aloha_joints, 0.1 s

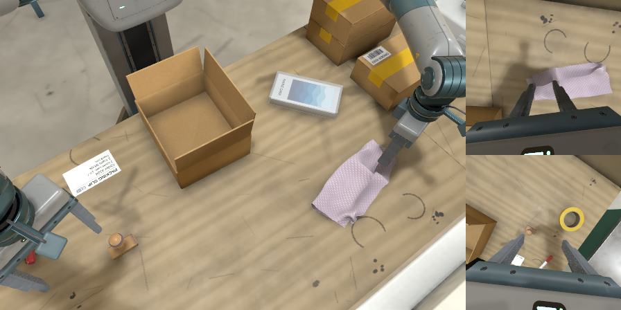R joints 121 53 -115 91 108 -90 14, 621 -400 241, 0 1 -100, 34 -94 -1, 100. L joints 81 34 -79 67 -98 91 46, 752 287 59, 1 -4 -100, 24 -97 4, 49. Torso joints 664. Camera 885 -258 809, -40 27 -88, 57 82 -1
[1.420, 0.585, -1.378, 1.161, -1.704, 1.585, 0.801, 0.38, 2.113, 0.925, -2.011, 1.590, 1.889, -1.564, 0.243, 0.78, 0.664]

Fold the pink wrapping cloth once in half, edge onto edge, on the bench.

[1.426, 0.580, -1.380, 1.156, -1.704, 1.594, 0.801, 0.38, 2.113, 0.924, -2.011, 1.590, 1.889, -1.564, 0.243, 0.78, 0.664]
